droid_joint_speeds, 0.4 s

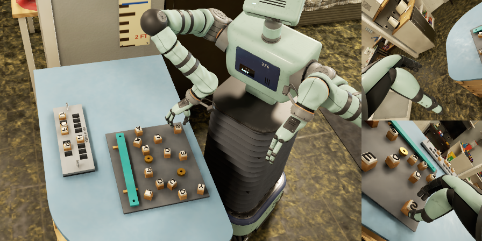R joints 122 43 -118 139 -145 99 -51, 386 -140 58, -1 0 -100, 80 -60 0, 34, tips 13 16 105, 17 62 106, 4 63 105. L joints 89 89 -37 116 124 -112 87, 484 284 336, 0 0 -100, -100 0 0, 81, tips 13 10 103, 18 -89 104, 3 -90 105. Torso joints 184. Base. Camera 1359 541 1308, -57 -39 -72, -63 77 8

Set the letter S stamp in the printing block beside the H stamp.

[-0.13, -0.11, -0.07, -0.07, -0.14, -0.01, 0.11, 0.57, 0.000, 0.000, 0.000, 0.000, 0.000, 0.000, 0.000, 0.000, 0.000, 0.00, 0.00, 0.00, 0.00, 0.00, 0.00, 0.00, 0.00, 0.000, 0.000, 0.000, 0.000, 0.000, 0.000, 0.000, 0.000, 0.000, 0.000, 0.000, 0.000, 0.000]
